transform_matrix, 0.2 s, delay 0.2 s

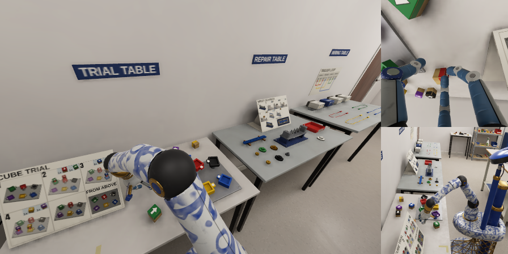R 497 278 88, 28 -19 -94, 58 82 0, 35, tips 0 -50 147, 11 7 147, -11 7 146. Base. Camera 28 131 677, 84 -20 -50, -23 -97 0
matrix: -0.770 0.575 0.276 0.497 0.543 0.818 -0.191 0.278 -0.335 0.003 -0.942 0.088; gripper: 0.035; thumb: 0.000 -0.050 0.147; index: 0.011 0.007 0.147; middle: -0.011 0.007 0.146
base: 0.000 0.000 0.000

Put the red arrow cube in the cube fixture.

matrix: -0.761 0.586 0.279 0.496 0.547 0.810 -0.209 0.280 -0.349 -0.006 -0.937 0.069; thumb: 0.000 -0.051 0.146; middle: -0.012 0.007 0.146
